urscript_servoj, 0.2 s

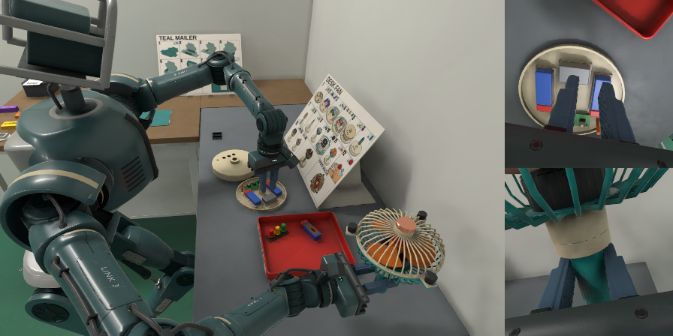R joints 92 56 -121 100 -38 -47 -46, 643 -280 127, 99 13 1, 13 -99 -1, 29. L joints 103 24 -104 97 101 -81 2, 451 65 85, -1 1 -100, -93 -37 1, 22. Torso joints 306. Base. Camera 332 -642 673, 8 80 -59, 100 -10 1
servoj([1.5970, 0.9737, -2.1188, 1.7423, -0.6654, -0.8255, -0.7992]) # right
rq_move(189) # right
servoj([1.7930, 0.4166, -1.8127, 1.6900, 1.7624, -1.4087, 0.0394]) # left
rq_move(204) # left
set_torso([0.306])
set_base([0.000, 0.000, 0.0000])

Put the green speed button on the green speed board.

servoj([1.5970, 0.9743, -2.1182, 1.7435, -0.6669, -0.8266, -0.7992]) # right
rq_move(255) # right
servoj([1.7891, 0.3399, -1.8114, 1.6218, 1.7703, -1.4024, 0.4135]) # left
set_base([0.000, 0.000, -0.0001])
